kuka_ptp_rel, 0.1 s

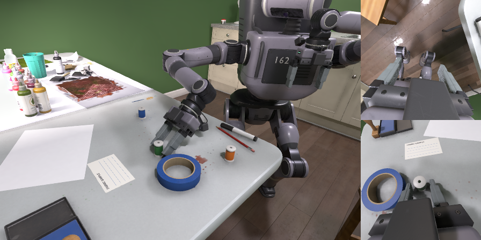R joints 83 62 -89 88 -142 75 -97, 579 -512 23, 51 -56 -66, -74 -67 0, 44. L joints 117 5 -87 92 -63 94 -91, 340 -32 154, 0 0 -100, 0 -100 0, 94. Torso joints 161. Camera 1089 -453 391, -88 -1 -48, -3 100 4

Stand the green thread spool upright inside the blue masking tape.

R: PTP_REL {A1 0.56, A2 0.36, A3 0.69, A4 -1.39, A5 3.65, A6 -1.26, A7 -3.97}
